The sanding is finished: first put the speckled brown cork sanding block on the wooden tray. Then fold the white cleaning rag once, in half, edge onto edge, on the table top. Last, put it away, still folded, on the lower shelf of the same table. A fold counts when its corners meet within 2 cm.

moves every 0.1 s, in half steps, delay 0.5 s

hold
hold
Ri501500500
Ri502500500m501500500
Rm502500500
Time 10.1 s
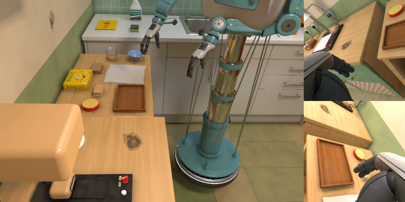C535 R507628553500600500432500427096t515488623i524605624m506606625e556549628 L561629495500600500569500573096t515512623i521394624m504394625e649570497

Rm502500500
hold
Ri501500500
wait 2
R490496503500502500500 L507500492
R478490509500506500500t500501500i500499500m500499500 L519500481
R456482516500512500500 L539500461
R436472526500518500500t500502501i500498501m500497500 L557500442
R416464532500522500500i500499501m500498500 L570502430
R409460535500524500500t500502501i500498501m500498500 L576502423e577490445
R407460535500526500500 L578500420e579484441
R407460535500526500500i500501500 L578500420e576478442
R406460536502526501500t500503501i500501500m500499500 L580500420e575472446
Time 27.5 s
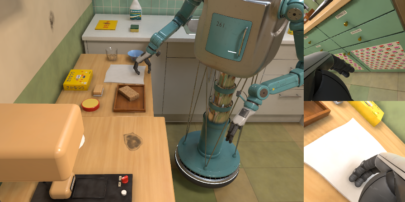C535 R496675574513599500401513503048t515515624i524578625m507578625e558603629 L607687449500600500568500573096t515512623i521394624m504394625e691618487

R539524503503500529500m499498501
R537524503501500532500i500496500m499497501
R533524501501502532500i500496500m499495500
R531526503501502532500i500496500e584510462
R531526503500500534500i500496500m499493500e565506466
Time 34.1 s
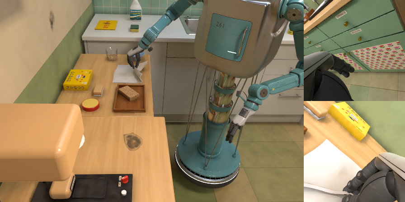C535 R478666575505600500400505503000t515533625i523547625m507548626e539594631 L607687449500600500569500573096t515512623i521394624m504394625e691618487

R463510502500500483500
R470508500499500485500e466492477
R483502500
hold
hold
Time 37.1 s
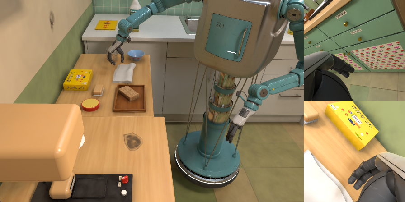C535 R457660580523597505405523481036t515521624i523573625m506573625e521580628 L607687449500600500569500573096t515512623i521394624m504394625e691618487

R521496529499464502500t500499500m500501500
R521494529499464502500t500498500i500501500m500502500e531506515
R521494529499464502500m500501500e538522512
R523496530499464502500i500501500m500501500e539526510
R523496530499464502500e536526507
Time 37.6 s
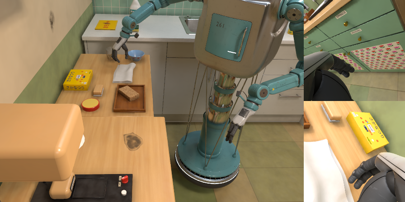C535 R463658587519598510415521451040t515520624i523574625m506574625e528576634 L607687449500600500569500573096t515512623i521394624m504394625e691618487

R523494530499464502500t500499500i500502500m500501500e533528503
R522494527499466502500i500501500m500501500
R521496525500470500500t500499500i500501500m500501500
R516498521500476500500
R512498515500484500500
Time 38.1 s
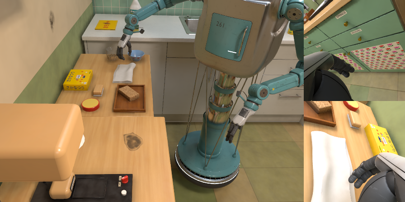C535 R469657595513598514435519426043t515518624i524576625m506576625e537580637 L607687449500600500569500573096t515512623i521394624m504394625e691618487

R506498508500492500500
hold
hold
hold
R504518499504500499500
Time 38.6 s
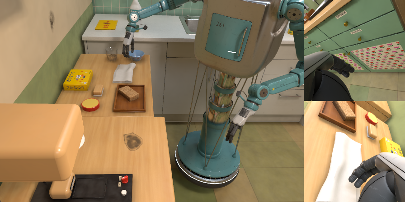C535 R473656601508598516455518412045t515517624i524577625m506577625e541582638 L607687449500600500569500573096t515512623i521394624m504394625e691618487

R508536496508500496500
R510550495508500494500
R510558497510500495500
R505550498
R498534499504500499500
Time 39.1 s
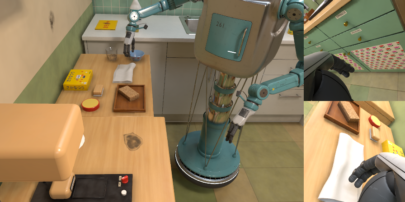C535 R474656602507598516458518411045t515517624i524577625m506577625e542582638 L607687449500600500569500573096t515512623i521394624m504394625e691618487

R494526500
R490526499
R490526499
R490522499
R494514500m500501500
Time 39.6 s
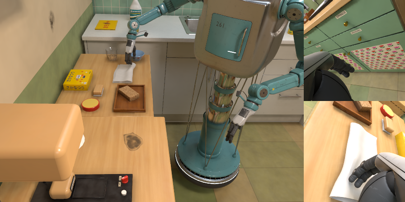C535 R476669602511597524459526413045t515517624i524577625m506577625e538586635 L607687449500600500569500573096t515512623i521394624m504394625e691618487

Ri500503501m500503501
Ri500504501m500504501
Ri500505501m500505501
R501510504i500506501m500506502
R511510504503508499500i500507501
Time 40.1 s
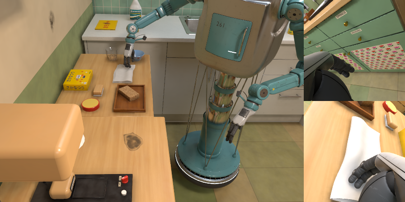C535 R474674601510597523459526412042t515517624i524574625m506574624e536588632 L607687449500600500569500573096t515512623i521394624m504394625e691618487

R529510502503518499500i500507501m500507502e522492516
R546512497501524498500i500507501e535490521
R555512494501526496500i501507501m501506501
R558512491501526496500
R557512491501528496500
R555514488502528494500i502504500m501502501
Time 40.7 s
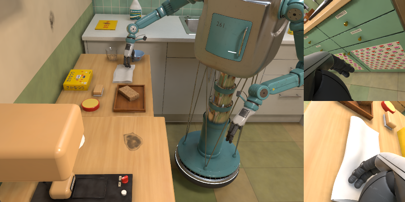C535 R475674601511597523454525415044t515517624i523576625m506577625e538588634 L607687449500600500568500573096t515512623i521394624m504394625e691618487

R554514485504526495500i502503500
R555514484501526496500i502502500m501500501
R554514481497528501500
R552516480495528502500
R550516478494526504500i502502500m500500501
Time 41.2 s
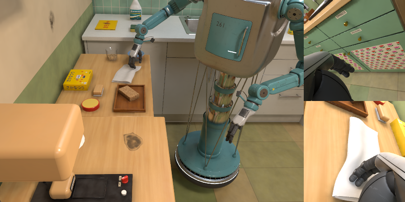C535 R486673598515597518436524427048t515517624i523579626m506580625e547587637 L607687449500600500569500573096t515512623i521394624m504394625e691618487

R547516475494526504500i502501501m500500502
R546516472495526507500m500500502
R540516476494522511500m500500501
R531518484491516514500i501501500
R523520489489510519500
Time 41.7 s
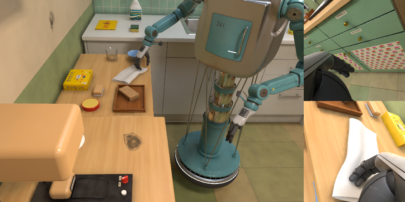C535 R497674592515598511419518444047t515517624i524579625m507579625e562592637 L607687449500600500568500573096t515512623i521394624m504394625e691618487

R522520491490508522500i501500500m501500501
R522520491490508522500m501500501
R520520490490508522500
R518522492492508523500i501499500
R516522491492508523500m500499500
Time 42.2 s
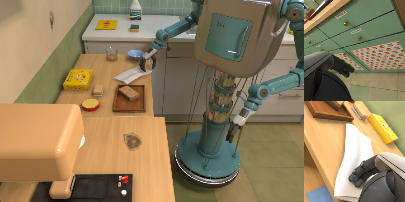C535 R505675586499600500408499460046t515517624i524578626m506578626e586601627 L607687449500600500568500573096t515512623i521394624m504394625e691618487

R516520491492508523500
R515520488491508524500i500498500m500498500
R515520488491508524500m500497500
R513520488491508524500i500497500
R513520488494508523500m500496500
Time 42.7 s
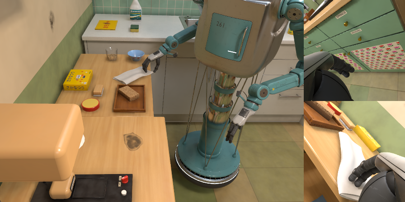C535 R507677583475596492409474468047t515517624i525579626m507579626e600603617 L607687449500600500569500573096t515512623i521394624m504394625e691618487

R511520487494508523500e503516474
R511520487493508525500i500496499m500495499e493516483
R508520488495508526500e486520485
R508518488496508524500i499495499m500494499e483522483
R507518488496508524500e476524485
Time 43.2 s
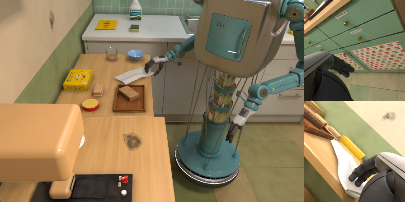C535 R509679580451586487417449478048t515517624i524579626m506580626e607606607 L607687449500600500569500573096t515512623i521394624m504394625e691618487

R505516491497506520500t500501500i500499500m500498500e476520491
R501510496t501505499i500497500m500497499e483510500
R498504499t500505500i500500501m500499500e491500507
R496502499t500502500i500498501m500497500e495498509
R496502501i500498500m500498500e495498509
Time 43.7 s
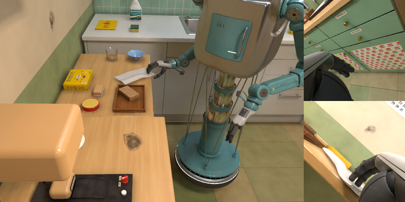C535 R510681577432572487429430487047t515517624i524579625m506579625e605610603 L607687449500600500568500573096t515512623i521394624m504394625e691618487

R496500501t500503500i500495500m500495500e494498511
R496498501i500490500m500490500e493498512
R496498501i500489500m500489500e494498511
R497498501t500503501i500489500m500489500e496498511
R499500502t500503500i500498499m500500499e496496511
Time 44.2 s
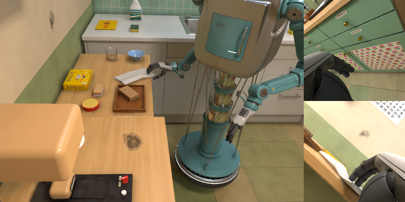C535 R510681575426566488435425489043t515520624i524579626m506579625e601612603 L607687449500600500569500573096t515512623i521394624m504394625e691618487

R501500503t500504500i500500499m500502499e496496511
R501498503t500505500e496494511
R501496503e499496508
R501494503t500504500i500499500
R500494500t500504500
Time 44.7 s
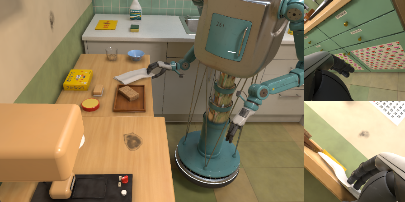C535 R509680575426566488435425489031t515524625i524571626m506571626e600612606 L607687449500600500568500573096t515512623i521394624m504394625e691618487

R500492500t500504500
R500492500t500504500
R500492500t500504500e499496508
Rt500504500e497496509
Rt500504500
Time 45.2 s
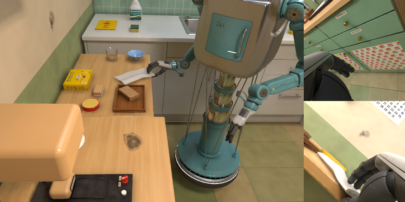C535 R509679576427567488434426488026t515531625i524572625m506573625e600610608 L607687449500600500568500573096t515512623i521394624m504394625e691618487

Rt500500499i500499500
Rt500504498i500497499m500497499
Rt500507497i500496499m500496499
Rt500505499
Rt500503499i500499500m500499500
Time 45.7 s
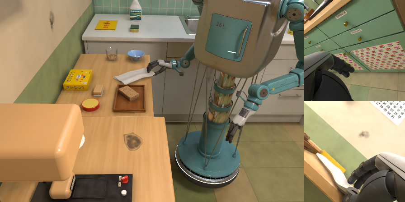C535 R509677575427567488434426488022t516536625i524572625m506573625e600610609 L607687449500600500568500573096t515512623i521394624m504394625e691618487

hold
Rt500503499i500499500
R497496501m500499500
R496492501
R494492500t500504499
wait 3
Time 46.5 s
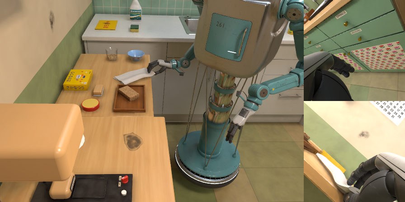C535 R509677575427567488434426488015t516539623i524568625m506570624e600610609 L607687449500600500569500573096t515512623i521394624m504394625e691618487

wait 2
R500494500
R502490501
R503492499
R503498499t500503499i499499500
Rt499500500i499500500
Rt500499500i500501500m500501500
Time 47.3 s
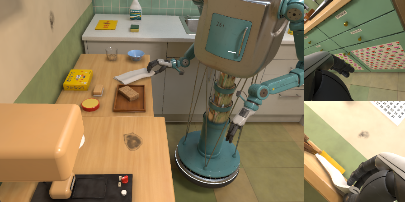C535 R509676576427568488433426488015t516537624i524567625m506569624e600609609 L607687449500600500569500573096t515512623i521394624m504394625e691618487

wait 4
Rt500497501
Rt499491502m500499501
Rt499486502i500500501
Rt500487501
hold
hold
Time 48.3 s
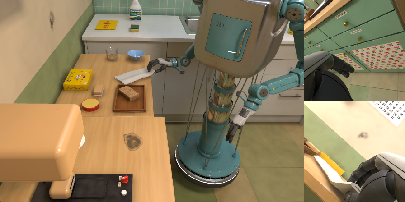C535 R509675575427567488434426488012t516541622i524568625m506570624e601608610 L607687449500600500569500573096t515512623i521394624m504394625e691618487

hold
Rt500502500i500498500m500499500
Rt500506500i500494500m500495500
Rm500495500
Rt500505500i500494500m500495500
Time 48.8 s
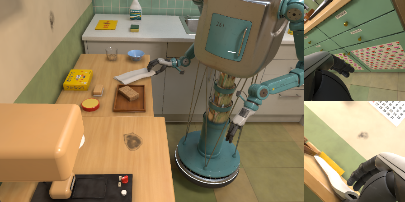C535 R509675575427567488434426488028t515525624i524568626m506569625e601608610 L607687449500600500569500573096t515512623i521394624m504394625e691618487

Rt500504500i500494500m500495500
Rt500504500i500494500m500495500
Rt500504500i500494500m500494500
Rt500505500i500493500m500494500
Rt500505499i500493499m500494499
Rt499507499i500492498m500493499
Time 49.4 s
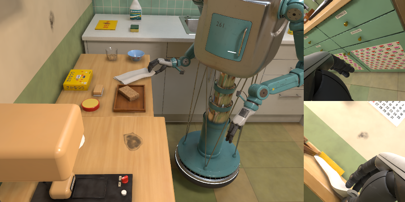C535 R509675575427567488434426488014t515532624i524560626m506562626e601608610 L607687449500600500569500573096t515512623i521394624m504394625e691618487

Rt499503499i499493498m500492499
Rt500506498i499496499m500496498
Rt500512497i498494498m499494497
Rt501517495i497492497m499493496
hold
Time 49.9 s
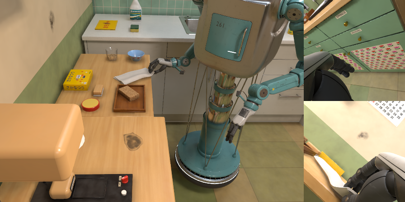C535 R509675575427567488434426488006t516534625i525553626m506557627e601608610 L607687449500600500569500573096t515512623i521394624m504394625e691618487

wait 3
R502496501501496496500
R503492499503492492500e494484528
R506486496504484489500e488472547
R509480493504478484500e487464553
R512476491505474481500
R513474488507472481500
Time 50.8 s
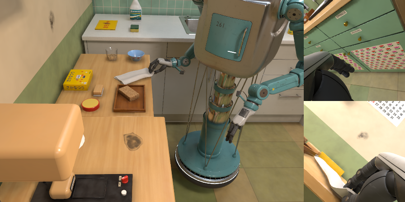C535 R509675575427567488434426488005t516534625i524552626m506556626e602608610 L607687449500600500569500573096t515512623i521394624m504394625e691618487

R518474481507472479500
R525476473510474478500
R535476462513476477500
R540478453513478475500
R541490445513478477500
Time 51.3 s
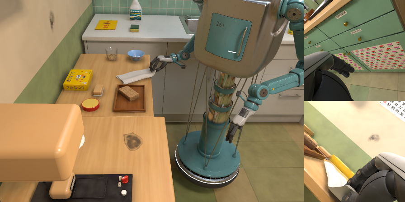C535 R511671574438576480428435475004t516534625i524552626m506554626e600601620 L607687449500600500569500573096t515512623i521394624m504394625e691618487

R536506441511478481500
R526524439509482486500e507532464
R519534441505484491500e487534478
R512534453501488496500e478528490
R507526469501492498500e483520494
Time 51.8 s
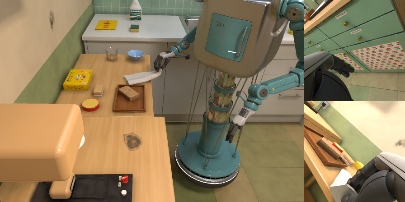C535 R520665565460589476425454453003t517534625i524552626m506553625e605594623 L607687449500600500568500573096t515512623i521394624m504394625e691618487

R504514484
R502504494501498498500
hold
hold
hold
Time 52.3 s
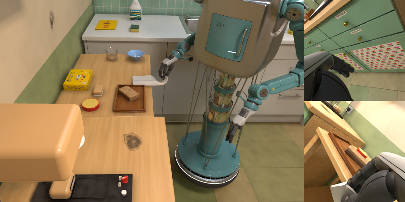C535 R527672550474594478429465438003t517534625i524552626m506552625e606602614 L607687449500600500568500573096t515512623i521394624m504394625e691618487

L500502500
R500506500e497506501 L500506500e498506506
R500516500e495512502 L500514500e497516509
R500524500e494520504 L500524500e496524511
R500530500e495526502 L500530500e497532509
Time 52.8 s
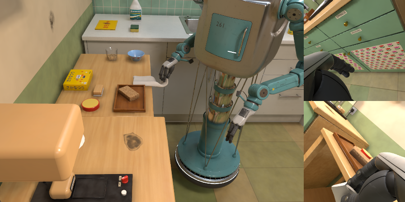C535 R527673549475594478430466437003t517534625i524552626m506552625e606602614 L607687449500600500569500573096t515512623i521394624m504394625e691618487

R500536500e495532502 L500536500e497538509
R500544500e493536502 L500544500e496542511
R500550500e490538503 L500552500e494544511
R500554500e489540500 L502554501e492544510
R500552500e489538500 L502550501e493542508
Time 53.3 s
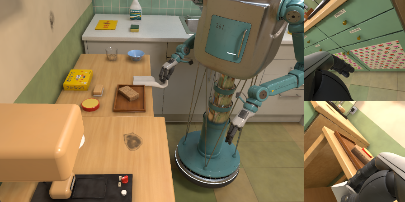C535 R527676549475594478430466437003t517534625i524552626m506552625e605604614 L607690449500600500569500573096t515512623i521394624m504394625e690621489

R500544500e492536499 L500546500e495540507
R500542500e494534500 L500542500e496540505
R500542500e494534500 L500542500e496540505
R500540500e494534500 L500540500e496540505
R500542500e494534498 L500542500501500498500e496540505
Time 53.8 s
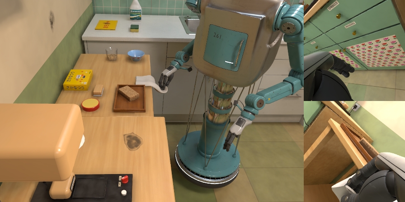C535 R527688549475594478430466437003t517534625i524552626m506552625e603614615 L607702449500600500568500573096t515512623i521394624m504394625e689632491

R500542500e494534498 L500542500e497540503
R500544500e492534499 L500544500e497540503
R500544500e492534499 L500546500e496540505
R500544500e492534497 L500544500e496538505
R500542500503500499500e492532497 L500540500e497536503
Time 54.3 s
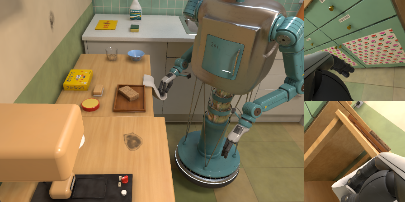C535 R527701549475594478430466437003t517534625i524552626m506552625e601625615 L607715449500600500569500573096t515512623i521394624m504394625e688645493

R500540500e492530497 L500540500e499534504
R500538500500500500500e492530497 L499540502e496534505
R500538500e492528497 L499540502e496534505
R500540500e492528497 L500540500e496534505
R502540501e492530497 L502540501e497534503
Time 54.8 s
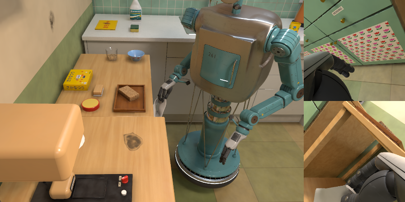C535 R528712549475594478430467437003t517534625i524552626m506552625e599634614 L607726449501600500569499573096t515512623i521394624m504394625e687655494

R500542500e491530497 L500542500e496536505
R500544500e491532497 L500544500e494536504
R500542500e491530497 L500540500e494534504
R500540500e491528497 L500540500e494534504
R500540500e491528497 L500540500e494534504
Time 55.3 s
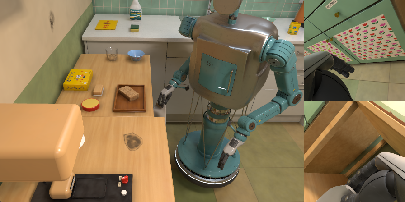C535 R528723549475594478430467437003t517534625i524552626m506553625e597642613 L607737449501600500569499573096t515512623i521394624m504394625e686664495

R500542500e489530494 L500544500e494534504
R500540500e491530495 L500542500e494534504
R500542500e489530494 L500544500e494534504
R500544500e489532494 L500544500e492534506
R500542500e489530494 L500540500e492532506
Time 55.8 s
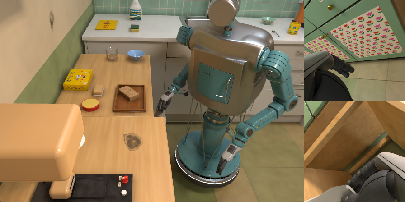C535 R528734549475594478430467437003t517534625i524552626m506553625e594650612 L607748449501600500569499573096t515512623i521394624m504394625e684673496

R500542500e490530492 L500540500e492532506
R500538500e490528492 L499538497e492530506
R500532500e491524495 L499532497499500502500e494528506
R500524500e493518495 L500524500e495524507
R498518499499500502500e495514496 L500518500e495516507
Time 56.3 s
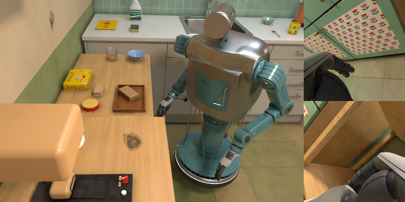C535 R528744549475594478430467437003t517534625i524552626m506553625e592656611 L607758449501600501569499573096t515512623i521394624m504394625e683680497

Re499508497 Le494508506
L500502500
hold
hold
hold
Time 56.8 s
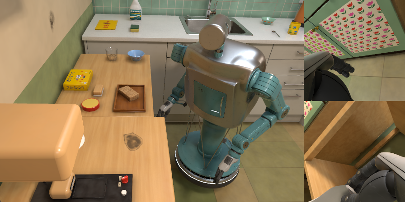C535 R527754549475594478430467437003t517534625i524552626m506553625e589664609 L607768449500600500569500573096t515512623i521394624m504394625e681688499

hold
hold
hold
hold
hold
